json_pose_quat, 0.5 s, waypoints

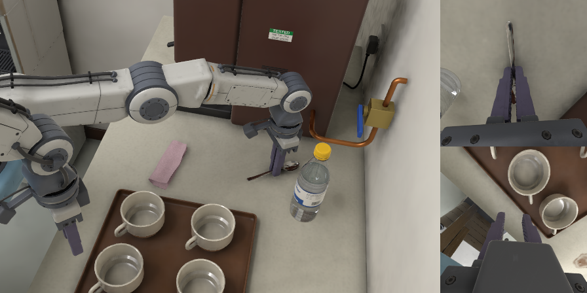R 499 101 165, 0 0 -100, 68 -73 0, 28. L 830 468 15, 0 0 -100, -53 85 0, 5. Camera 787 -284 893, -8 67 -74, 98 19 6
{"right": {"position": [0.499, 0.101, 0.165], "rotation": [0.002, -0.931, -0.365, 0.001], "gripper": 0.028}, "left": {"position": [0.830, 0.468, 0.015], "rotation": [0.001, -0.275, 0.961, -0.001], "gripper": 0.005}}

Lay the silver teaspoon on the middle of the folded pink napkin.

{"left": {"position": [0.822, 0.467, 0.034], "gripper": 0.001}}
